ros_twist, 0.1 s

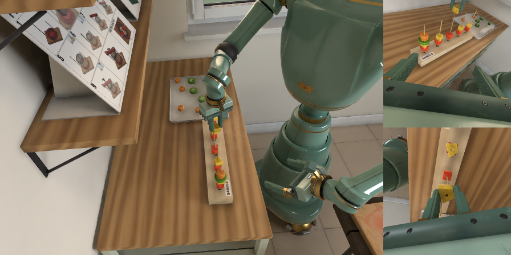R 493 -127 972, 0 0 -100, 98 -21 0, 27. L 487 162 972, 5 -89 -45, -100 -5 0, 110. Camera 986 400 1719, -41 -56 -72, -77 64 -6

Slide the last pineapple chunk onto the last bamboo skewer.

right_twist: {linear: {x: 0.002, y: -0.023, z: -0.008}, angular: {x: 0.00, y: 0.00, z: 0.00}}
right_gripper: {position: 0.025}
left_twist: {linear: {x: 0.000, y: 0.000, z: 0.000}, angular: {x: 0.00, y: 0.00, z: 0.00}}
left_gripper: {position: 0.110}
